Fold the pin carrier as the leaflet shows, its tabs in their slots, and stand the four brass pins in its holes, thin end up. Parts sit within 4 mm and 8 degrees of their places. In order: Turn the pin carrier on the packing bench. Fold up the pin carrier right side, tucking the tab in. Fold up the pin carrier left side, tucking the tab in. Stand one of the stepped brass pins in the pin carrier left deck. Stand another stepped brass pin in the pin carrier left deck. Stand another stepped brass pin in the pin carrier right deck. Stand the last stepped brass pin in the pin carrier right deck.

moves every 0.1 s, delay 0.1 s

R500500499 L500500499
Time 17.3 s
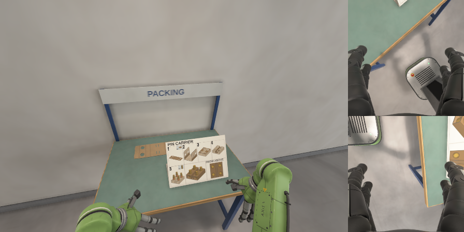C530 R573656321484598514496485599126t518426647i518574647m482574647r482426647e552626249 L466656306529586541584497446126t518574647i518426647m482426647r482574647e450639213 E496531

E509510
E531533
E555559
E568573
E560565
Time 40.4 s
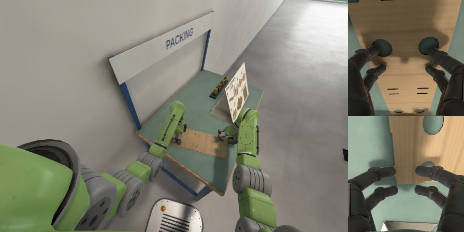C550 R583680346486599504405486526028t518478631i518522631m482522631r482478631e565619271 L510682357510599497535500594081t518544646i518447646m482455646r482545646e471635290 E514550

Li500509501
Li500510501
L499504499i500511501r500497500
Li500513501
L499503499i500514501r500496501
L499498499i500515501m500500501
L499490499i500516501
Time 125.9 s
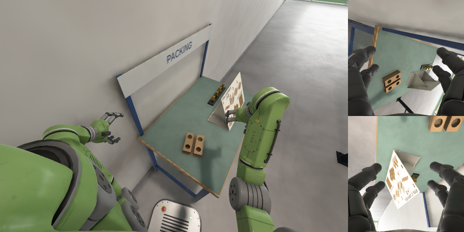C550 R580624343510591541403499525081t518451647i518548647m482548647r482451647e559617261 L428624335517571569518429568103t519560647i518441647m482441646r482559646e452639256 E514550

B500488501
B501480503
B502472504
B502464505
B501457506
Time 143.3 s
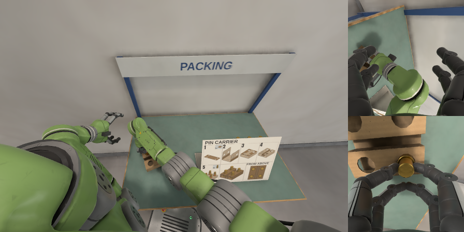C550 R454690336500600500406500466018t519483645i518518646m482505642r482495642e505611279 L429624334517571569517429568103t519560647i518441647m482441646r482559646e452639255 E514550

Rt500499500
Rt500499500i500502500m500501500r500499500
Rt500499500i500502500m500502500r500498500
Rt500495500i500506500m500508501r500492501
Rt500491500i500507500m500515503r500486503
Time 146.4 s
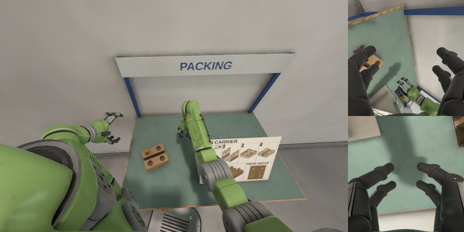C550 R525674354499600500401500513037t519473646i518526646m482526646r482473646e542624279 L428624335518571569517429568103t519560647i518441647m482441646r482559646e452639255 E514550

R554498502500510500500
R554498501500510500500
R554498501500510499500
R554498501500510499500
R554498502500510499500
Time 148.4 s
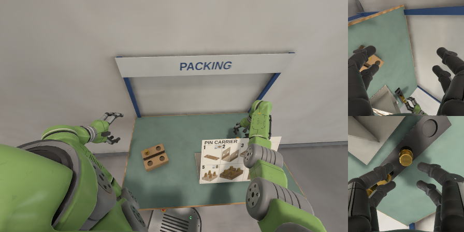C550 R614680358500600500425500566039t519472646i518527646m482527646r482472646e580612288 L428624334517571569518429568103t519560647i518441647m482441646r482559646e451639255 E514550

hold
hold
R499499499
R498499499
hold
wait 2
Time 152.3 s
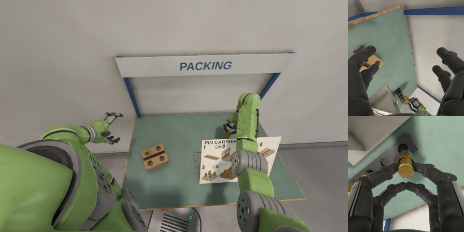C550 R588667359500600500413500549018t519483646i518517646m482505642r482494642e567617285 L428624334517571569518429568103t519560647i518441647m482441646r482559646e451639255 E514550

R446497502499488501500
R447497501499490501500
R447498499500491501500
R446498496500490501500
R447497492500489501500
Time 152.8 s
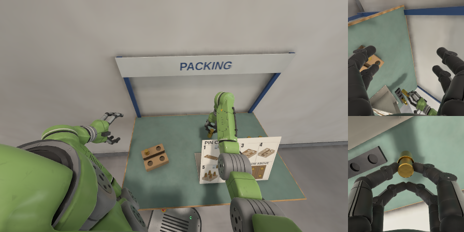C550 R559667360500600500405500530018t519483646i518517646m482505642r482494642e554619284 L428624334517571569518429568103t519560647i518441647m482441646r482559646e452639255 E514550

R448497490500488500500e478500495
R448497489500489500500i501473487r500514493e479499496
R448497488500489501500e479499496
R448498488500489501500e479499497
R448498488499489501500e479498499
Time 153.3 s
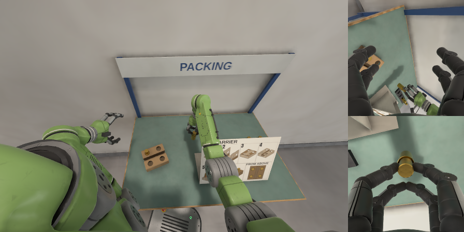C550 R527667355500600501400500507018t519483646i518517646m482505642r482494642e539621280 L428625334517571569518429568103t519560647i518441647m482441646r482559646e452639255 E514550

R448498488499489501500e478497500
R448497488500489501500e478496500
R448497488500489501500e477494501
R448497488500489500500e476493502
R449497488500489500500e475491501
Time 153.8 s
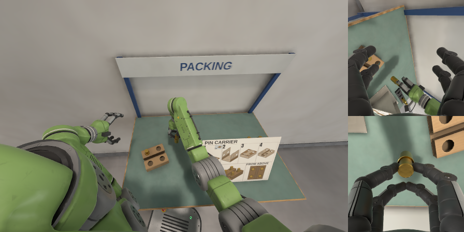C550 R498667349500600500401500486018t519483646i518517646m482505642r482494642e526618279 L428625334517571569517429568103t519560647i518441647m482441646r482559646e452639255 E514550

R451499489500488501500
R454502489500486501500
R464510491500490501500
R476517494501496501500
R488518496t499519492i501473487m500486493
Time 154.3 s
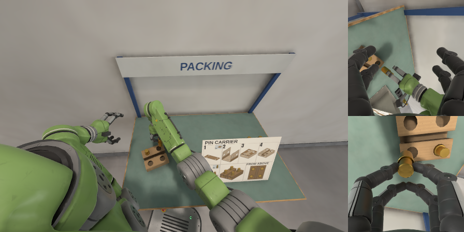C550 R474670344500600500406500467018t519483646i518517646m482505642r482494642e516615280 L429625334517571569517429568103t519560647i518441647m482441646r482559646e452639255 E514550

R497515498500500501500i501473487
R502508499i501473487
Ri501473487
Ri501473487r500513493
Ri501473487m500487493
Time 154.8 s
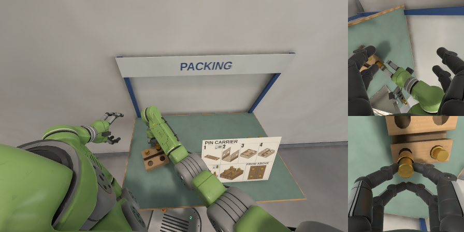C550 R472676344500600500406500466018t518483646i518517646m482505642r482494642e515616280 L429625334517571569518429568103t519560647i518441647m482441646r482559646e452639255 E514550

Rt500518492i501474488
Ri501474488
Ri501474488
R502498498i501473487
hold
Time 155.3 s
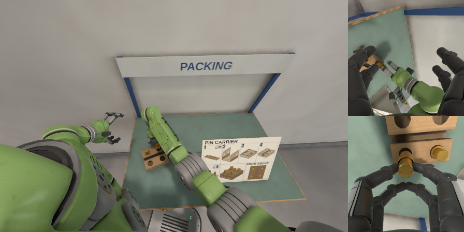C550 R472676344500600500406500466019t518483646i518517646m482505642r482494642e516616280 L429625334518571569517429568103t519560647i518441647m482441646r482559646e452639255 E514550

hold
hold
R501502497
R502506496
R502508497
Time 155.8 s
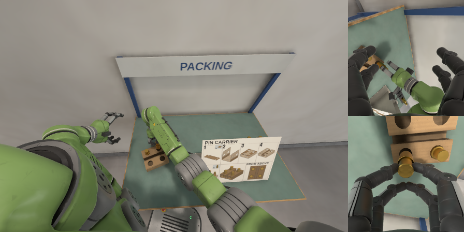C550 R472678343500600500406500466018t518483646i518517646m482505642r482494642e516617279 L429625334517571569517429568103t519560647i518441647m482441646r482559646e452639255 E514550

R501506498
R501505499
R501505499
R501508499
R500513499
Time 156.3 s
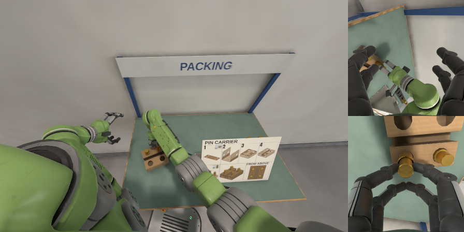C550 R472682343500600500406500466018t518483646i518517646m482505642r482494642e516618279 L429625334517571569517429568103t519560647i518441647m482441646r482559646e452639255 E514550

R501514499
R501511499
R501509499
R501507499t500514494i500479491m500490495r500510495
Rt500505498i500493497m500496498r500504498
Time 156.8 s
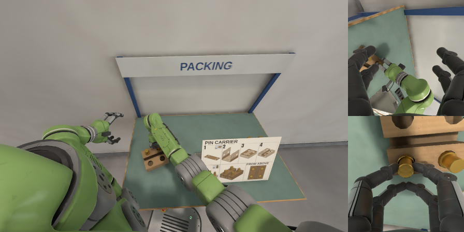C550 R472690344500600500406500467019t518483646i518517646m482505642r482494642e516619280 L429625334517571569517429568103t519560647i518441647m482441646r482559646e452639255 E514550

R501500498t500499500i500501500m500501500r500499500
Rt500499500i500501500m500501500r500499500
Rt500498500i500501500m500502500r500498500
Rt500498500i500502500m500502500r500498500
Rt500494500i500505500m500508501r500492501
Rt500493500i500508500m500515503r500486503
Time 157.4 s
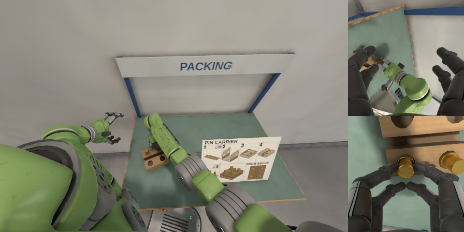C550 R472690344500600500406500466026t518479647i518521647m482509643r482490643e515618280 L429625335518571569517429568103t519560647i518441647m482441646r482559646e452639255 E514550

Rt500495500i500505500m500515503r500486503
Ri500503500m500512503r500489503
Rr500493502
Rm500504501
hold
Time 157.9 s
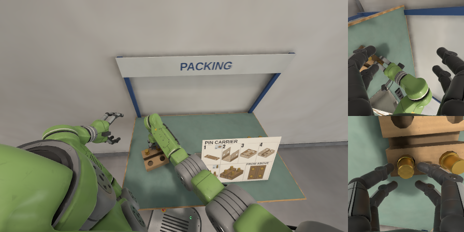C550 R472690344500600500406500466036t518474647i518526647m482525646r482475646e516619280 L429625335517571569517429568103t519560647i518441647m482441646r482559646e452639255 E514550

hold
R501495499r500499500
R501490499
R501486499
R502482499
R509477500
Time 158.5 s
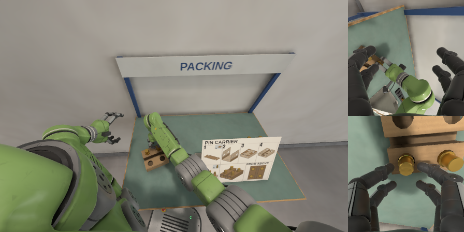C550 R472686344499600500406499466037t518474647i518526647m482526647r482474647e516618279 L429625335518571569517429568103t519560647i518441647m482441646r482559646e452639255 E514550

R517474502500501500500
R530480506500506499500
R543488509501511498500
R550494510501513499500
R553497510501512499500
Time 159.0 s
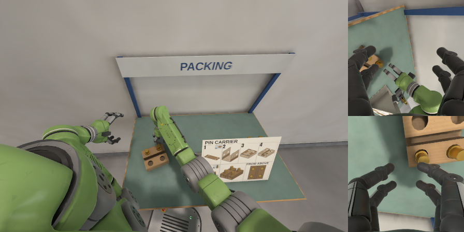C550 R487676347500600502403501477037t518474647i518526647m482526647r482474647e525622278 L429625335518571569517429568103t519560647i518441647m482441646r482559646e452639255 E514550

R554497511500511498500
R553498511500512498500m500501500r500499500
R552498511501513499500
R553498510502513499500
R553497510502511499500
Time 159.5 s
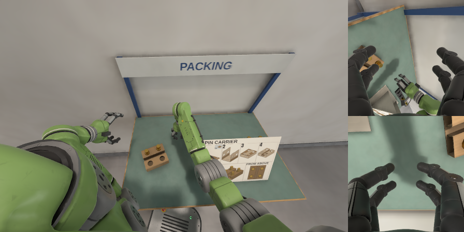C550 R516675354502600503400502500037t518474647i518526647m482527647r482473647e537624278 L428625335518571569517429568103t519560647i518441647m482441646r482559646e452639255 E514550

R553497510501509499500
R554497508501509499500
R554498505501510498500
R553498502501511498500
R554498499502511499500t500499500i500501500
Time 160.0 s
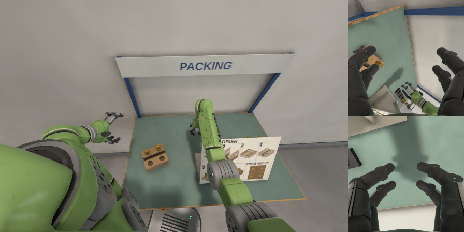C550 R545674358504600504402504519037t518474647i518526647m482527647r482473647e548624280 L428625335518571569518429568103t519560647i518441647m482441646r482559646e452639255 E514550

R554497498502511499500
R554497498501511499500
R554497499502511499500
R554498499502511499500
R554498500502511499500
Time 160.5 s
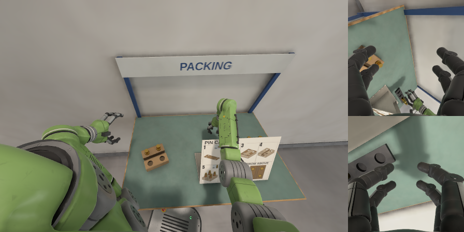C550 R575673358506600506408503539038t518473647i518527647m482527647r482473647e560624280 L428625335518571569518429568103t519560647i518441647m482441646r482559646e452639255 E514550

R554497500502511499500
R553497499502511499500
R554497498502511499500m500501500
R553498498502511499500
R553497499502512499500
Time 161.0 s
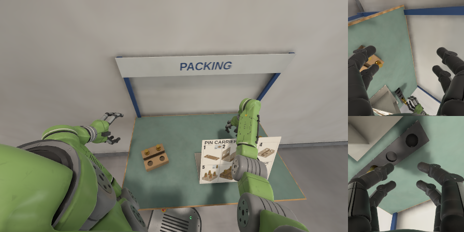C550 R604672358508599507419502558038t518473647i518527647m482527647r482473647e573619283 L428624334517571569518429568103t519560647i518441647m482441646r482559646e452639255 E514550

R552497499503514500500
R550499499503515500500
R542506499502511499500
R531512499
R517514499501501499500
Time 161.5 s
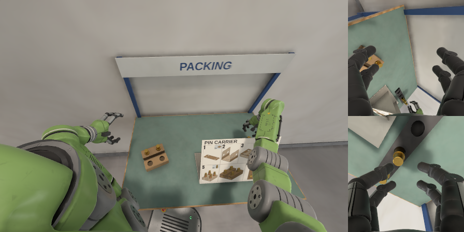C550 R630674358510599508433500575038t518473647i518527647m482528647r482473647e585611287 L428624334517571569518429568103t519560647i518441647m482441646r482559646e451639255 E514550

R506513499
R501508499
hold
hold
hold
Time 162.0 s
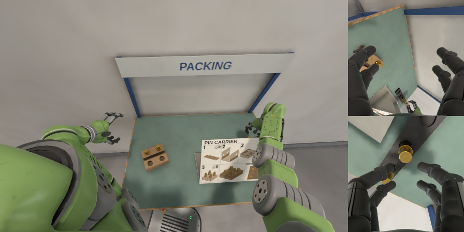C550 R634679358510599509434500575038t518473647i518527647m482528647r482473647e587610287 L428624334517571569518429568103t519560647i518441647m482441646r482559646e451639255 E514550

hold
hold
R498499499
R497499499
hold
hold
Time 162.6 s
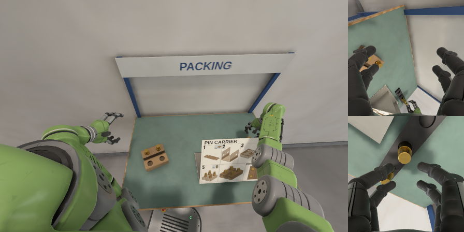C550 R633679359511599509434500575038t518473647i518527647m482528647r482473647e586611287 L428624334517571569518429568103t519560647i518441647m482441646r482559646e451639255 E514550

hold
R500504498
R500510497
R500516497500501500500
R500520497t500503500i500497500m500497500r500503500
R499518498t500508500i500491500m500492500r500508500
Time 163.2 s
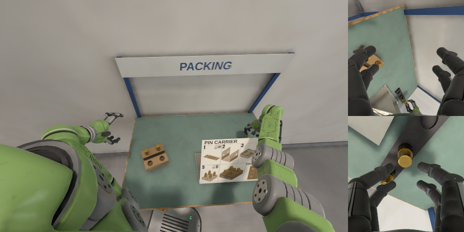C550 R633684358510599509434500575038t518473647i518527647m482528647r482473647e587611287 L428624334517571569518429568103t519560647i518441647m482441646r482559646e451639255 E514550

R499512499t500512500i500488500m500488500r500512500
R499505499t500505500i500495500m500494500r500505500
Rt500507498i500489497m500489497r500511497
Rt500515493i500478490m500479490r500521490
Rt500525488i500466481m500468482r500533482
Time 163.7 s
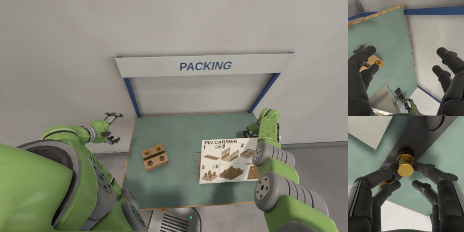C550 R634689358511599509434500575021t518481647i518518647m482515645r482485645e587610288 L428624334517571569518429568103t519560647i518441647m482441646r482559646e451639255 E514550

Rt500525487i500465480m500473484r500528484
Rt500527487i500463479m500477487r500523487
Ri500464480m500478488
hold
hold
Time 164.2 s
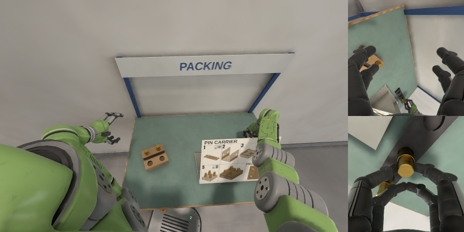C550 R633689358511599509434500575018t518483646i518517646m482506641r482496641e587610288 L428624334517571569518429568103t519560647i518441647m482441646r482559646e451639255 E514550

hold
Rt501525487r500521487
hold
Rt500525488i500465481m500479488r500521488
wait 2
R499495499
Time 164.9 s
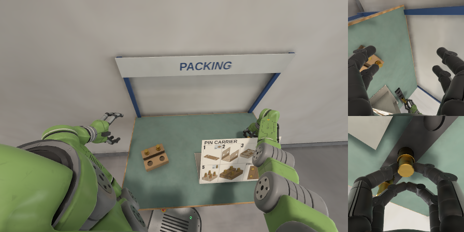C550 R633689358511599509434500575018t518483646i518517646m482506642r482495642e587610288 L428624334517571569518429568103t519560647i518441647m482441646r482559646e451639255 E514550

R499491499
R500485499
R500480499t501524488m500480488r500520488
R499478498
R498476498t500524489i500466482m500480489r500519488
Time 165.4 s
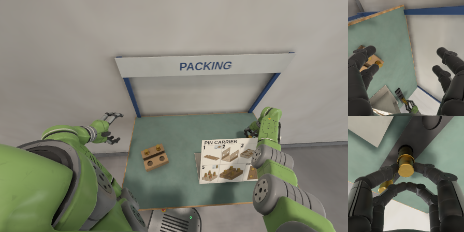C550 R633684358511599509434500575018t518483646i518517646m482506642r482495642e586612286 L428624334517571569518429568103t519560647i518441647m482441646r482559646e451639255 E514550

R496470499
R492464500500498500500
R481466500499495500500
R469474500499492501500t500523489i500467483m500481489r500518489
R457483501499490501500m500482490r500518490
